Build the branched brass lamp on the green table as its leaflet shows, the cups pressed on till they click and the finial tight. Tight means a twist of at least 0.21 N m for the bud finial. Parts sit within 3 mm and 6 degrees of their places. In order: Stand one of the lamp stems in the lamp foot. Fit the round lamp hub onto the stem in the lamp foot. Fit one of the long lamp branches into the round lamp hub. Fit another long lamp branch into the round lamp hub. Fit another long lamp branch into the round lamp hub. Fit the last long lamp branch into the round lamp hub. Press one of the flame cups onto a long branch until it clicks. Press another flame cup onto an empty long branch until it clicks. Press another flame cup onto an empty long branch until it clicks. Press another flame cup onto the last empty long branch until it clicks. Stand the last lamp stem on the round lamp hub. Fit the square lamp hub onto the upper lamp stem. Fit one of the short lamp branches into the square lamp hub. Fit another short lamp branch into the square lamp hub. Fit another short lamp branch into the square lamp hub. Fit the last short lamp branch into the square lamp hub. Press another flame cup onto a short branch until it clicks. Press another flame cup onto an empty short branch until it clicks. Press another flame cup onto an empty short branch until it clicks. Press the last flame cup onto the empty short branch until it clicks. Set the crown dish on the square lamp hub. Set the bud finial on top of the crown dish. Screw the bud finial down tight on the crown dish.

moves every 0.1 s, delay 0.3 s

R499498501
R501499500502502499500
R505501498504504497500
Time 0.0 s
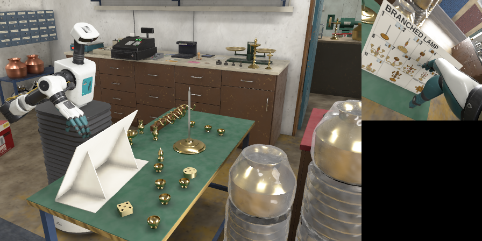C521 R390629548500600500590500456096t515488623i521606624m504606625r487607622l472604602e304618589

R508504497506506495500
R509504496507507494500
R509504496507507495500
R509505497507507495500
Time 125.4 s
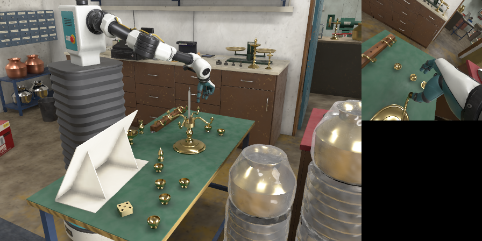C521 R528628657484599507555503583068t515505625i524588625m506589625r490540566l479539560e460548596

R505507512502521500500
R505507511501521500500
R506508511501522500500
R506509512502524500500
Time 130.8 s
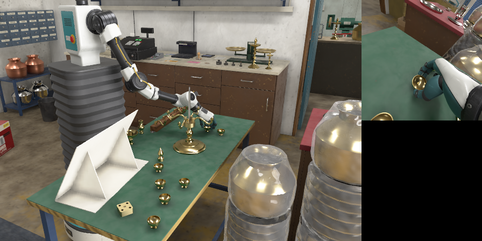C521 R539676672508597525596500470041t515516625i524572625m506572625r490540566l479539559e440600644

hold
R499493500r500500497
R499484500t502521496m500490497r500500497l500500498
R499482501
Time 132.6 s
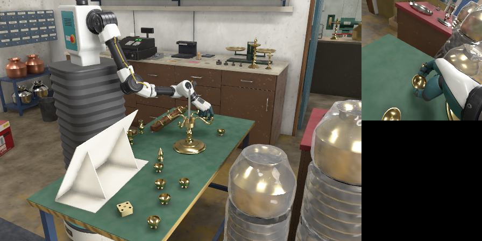C521 R534659674512597523590500456038t516518624i524571626m506571625r490542556l478542551e434601637

R485459472500517501500
R487462466500518501500
R489465462500518501500
R490467461499517500500
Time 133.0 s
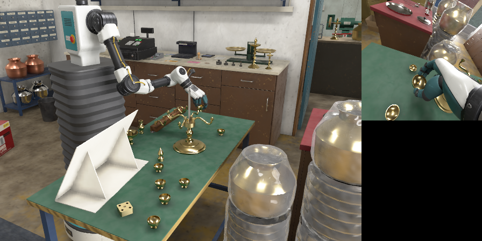C521 R526638667519596519574499433038t516518624i524571626m506571625r490542556l478542551e433598626

R491473463499516500500
R491480467500514501500
R494493477500510501500
R496504488499507501500
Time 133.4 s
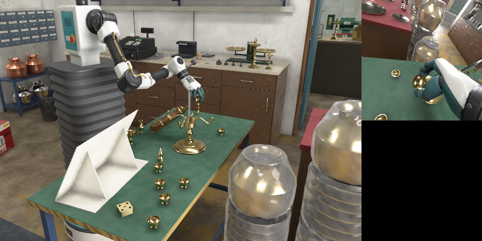C521 R522626652522596515557499418038t516518624i524571626m506571625r490542556l478542551e437589612

R498506496
hold
hold
hold
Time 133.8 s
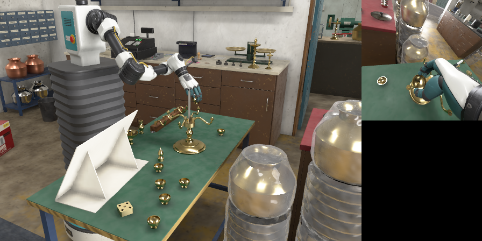C521 R519623642524596511543500410038t516518624i524571626m506571625r490542556l478542551e442576600

hold
R501499502
hold
hold
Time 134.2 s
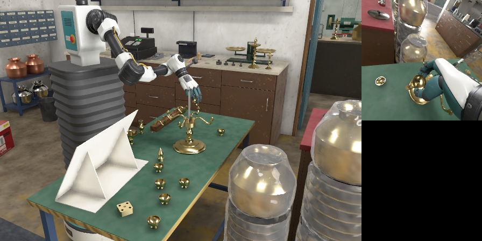C521 R519624641524597510542499409038t516518624i524571626m506571625r490542556l478542551e442577600

hold
R503498510499500500500
R507499518497500501500
R508505519496500501500
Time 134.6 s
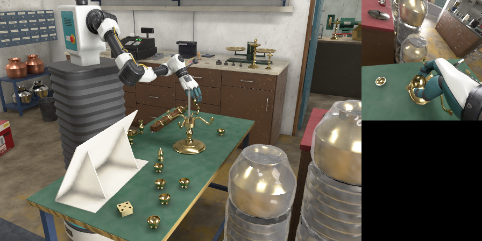C521 R519624641524597510542499409038t516518624i524571626m506571625r490542556l478542551e441578601

R506510514497500501500
R503511506
R501508499
R499505497
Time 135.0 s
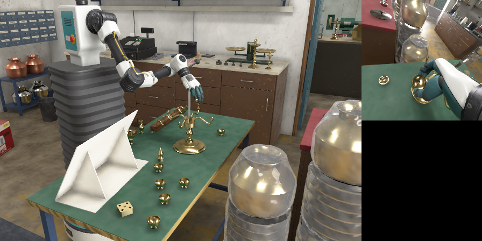C521 R522626648522597507542497410038t516518624i524571626m506571625r490542556l478542551e439591617

R499503498
R499503500
R499504501
hold
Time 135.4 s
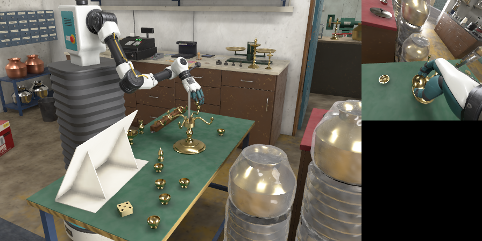C521 R523629647522597506542496410038t516518624i524571626m506571625r490542556l478542551e438592617

R499500501499500500500
hold
hold
R500501501
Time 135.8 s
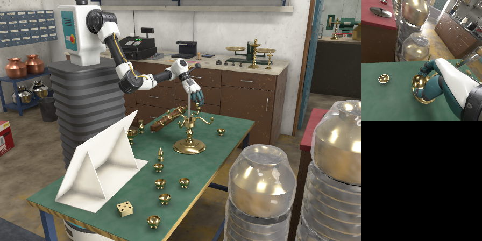C521 R523630647522597506542496410038t516518624i524571626m506571625r490542556l478542551e437593618

R500503501
R500504501499500500500
R499504501
R499503500
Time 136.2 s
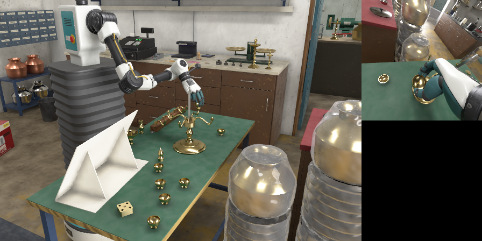C521 R523631647522597506543496410038t516518624i524571626m506571625r490542556l478542551e437593619

hold
Rt500521496i498489497m500492498r500501500
hold
Rt500516497i499492498m500494498
Rt500506500i500497500m500498500
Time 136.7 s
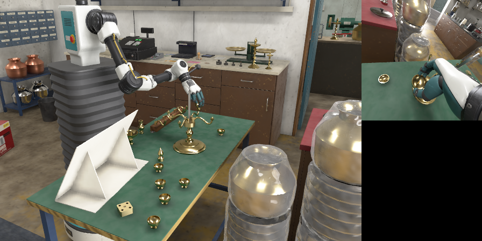C521 R523632647522597505543495410038t517518624i524571626m506570625r490542556l478542551e437594620

Rt500499500i500501500m500501500r500499500
Rt500497500i500504500m500504500
Rt500496500i500506500m500506500
Rt499488499i500517499m500515500r500499502l500498504
Rt499492500i499513500r500499506l500499503
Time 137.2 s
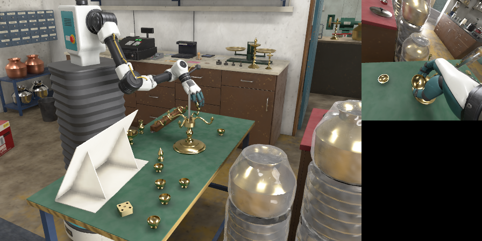C521 R523632647522597505543495410041t517516625i524572626m506571625r490542556l478542551e437594620

Ri499508500r500499505l501498506
Rt499500500
Ri500499500r500500502l500500503
Rr500500502l500500502
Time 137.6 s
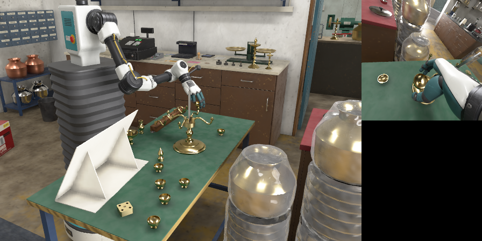C521 R523633647522597505542495410065t516506624i524587625m506585625r490541560l478540554e436594620

Rr500500502
Rr500500502
Rr500500502l501500501
Rr500500502
R499498501t500498500i500502500m500502500
R498491501l500500501
R496484500
R495479500
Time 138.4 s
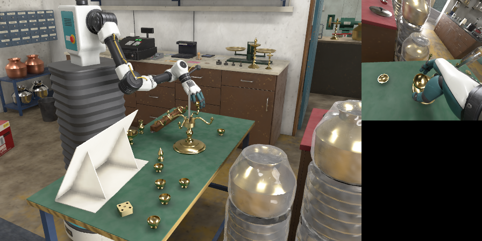C521 R523633647522597505542495410064t515507624i524586625m506586625r490541565l479539559e436594620

R495478500500500501500
R498480500
R500485501
R501491502
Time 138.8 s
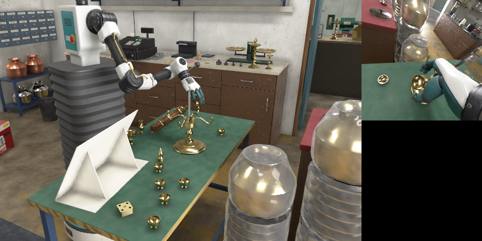C521 R522627647522597505542495410068t515505624i524588625m506588625r490541566l479539560e438592617

hold
hold
hold
B502501504
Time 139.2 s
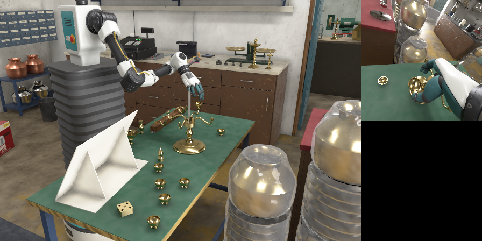C521 R521621647521598505543496410068t515505624i524588625m506588625r490541566l479539560e441589615

B506505517
B512511534
B518515549
B522519559
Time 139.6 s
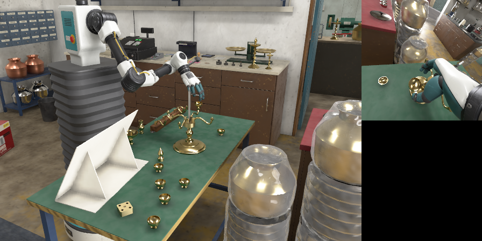C521 R522621648521598505543496410068t515505624i524588625m506588625r490541566l479539560e441589615

B525521565
R499499501 B524521565
B522519559
B517515547
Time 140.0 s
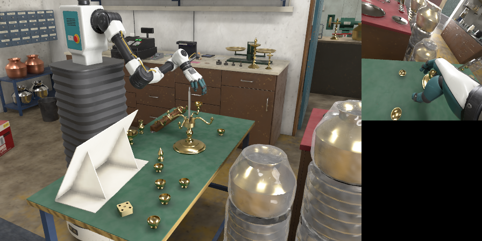C521 R526621677520598508555496416068t515505624i524588625m506588625r490541566l479539560e450590635

B511510532
B505504515
hold
hold
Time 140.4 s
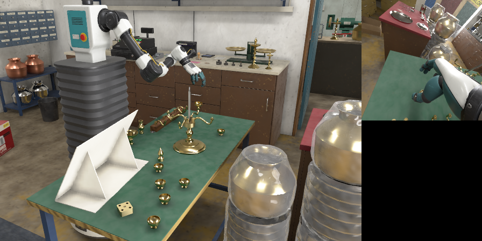C521 R526621718519598511568495427068t515505624i524588625m506588625r490541566l479539560e459589661

hold
hold
hold
hold
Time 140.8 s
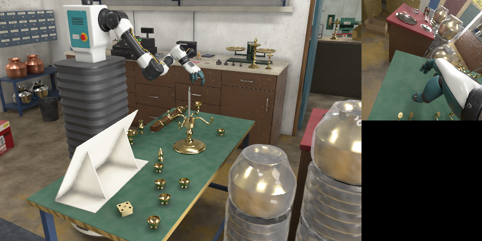C521 R525621722518598512570495429068t515505624i524588625m506588625r490541566l479539560e460588665

hold
hold
R499499500
R499503501e501503499
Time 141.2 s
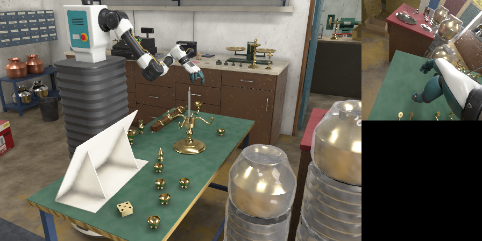C521 R525621723518598512570495429068t515505624i524588625m506588625r490541566l479539560e460589665

R499510501e501510499
R499519501e501518499
R499524501e500522499
R499524501e500522499
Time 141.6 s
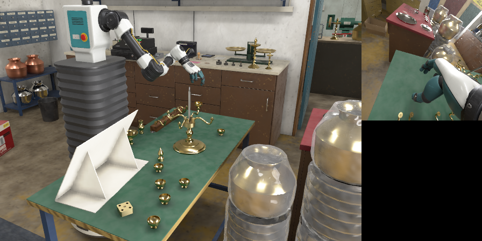C521 R525623723518598512570495429068t515505624i524588625m506588625r490541566l479539560e459591665

R499520501e502519499
R499519501e503518498
R499518501e504518498
R499512501e508514496
